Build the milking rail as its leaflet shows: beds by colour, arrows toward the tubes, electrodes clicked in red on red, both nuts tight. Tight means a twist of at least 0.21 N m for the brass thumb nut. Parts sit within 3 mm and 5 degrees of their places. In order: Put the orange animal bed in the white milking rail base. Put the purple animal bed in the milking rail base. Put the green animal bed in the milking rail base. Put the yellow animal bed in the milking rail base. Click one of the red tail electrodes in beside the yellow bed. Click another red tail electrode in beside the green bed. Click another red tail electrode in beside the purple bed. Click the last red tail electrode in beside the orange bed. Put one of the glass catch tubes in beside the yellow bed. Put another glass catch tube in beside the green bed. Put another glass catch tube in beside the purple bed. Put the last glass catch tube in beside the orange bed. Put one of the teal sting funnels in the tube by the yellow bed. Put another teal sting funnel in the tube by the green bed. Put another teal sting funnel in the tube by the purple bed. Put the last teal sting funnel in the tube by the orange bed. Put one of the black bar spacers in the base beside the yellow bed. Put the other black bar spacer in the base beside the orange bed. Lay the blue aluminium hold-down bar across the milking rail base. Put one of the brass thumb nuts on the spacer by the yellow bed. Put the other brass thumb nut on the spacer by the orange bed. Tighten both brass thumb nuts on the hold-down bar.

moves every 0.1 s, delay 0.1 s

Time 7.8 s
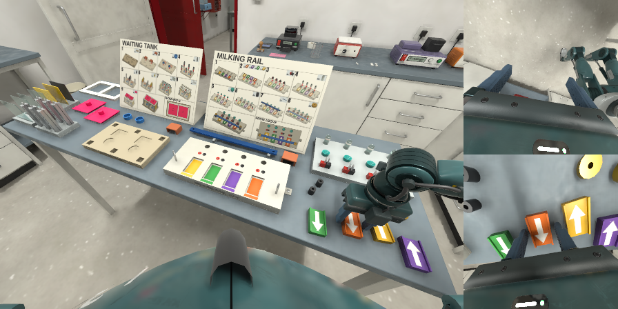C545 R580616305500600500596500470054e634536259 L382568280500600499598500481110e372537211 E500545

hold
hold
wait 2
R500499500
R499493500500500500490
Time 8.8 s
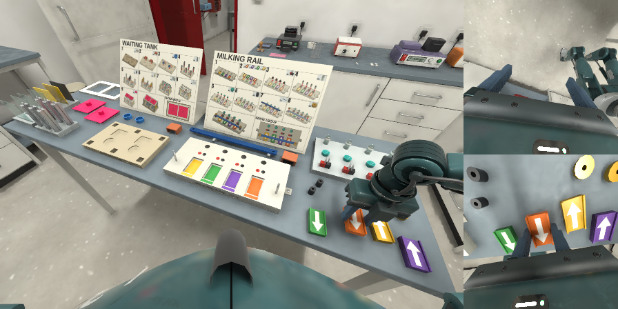C545 R579610305500600500596500470039e634535257 L382568280500600499598500481110e372537211 E500545

hold
hold
hold
R498492502
R495484503500498500500
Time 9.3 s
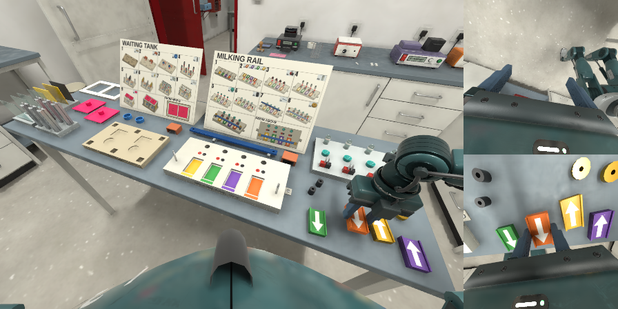C545 R579608305500600500596500470039e634535257 L382568280500600499598500481110e372537211 E500545

R490483504500487500500
R485487506500475500500
R481490509500469500500
R479493510500467500500e491489526
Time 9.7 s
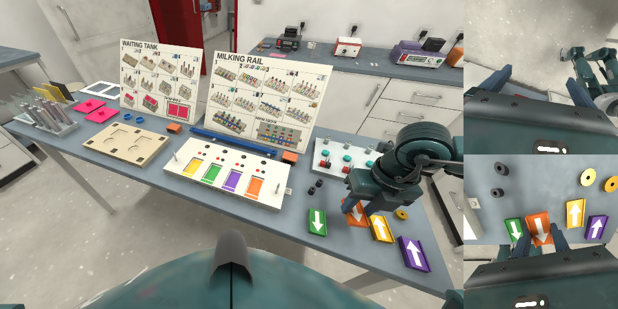C545 R575602307500600500599500489039e633533261 L382568280500600499598500481110e372537211 E500545

R477494510500466500500
R476495511501466500500
R476495511500466500500
R476494511500466500500
